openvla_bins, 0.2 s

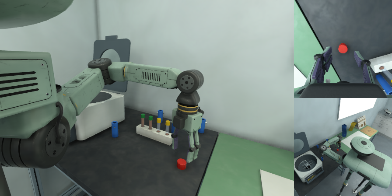R 128 184 514, -2 96 28, -60 -24 77, 65. Base. Camera 385, 2 -96 -27

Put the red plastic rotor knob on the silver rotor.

127 136 130 128 128 128 102 128 128 128
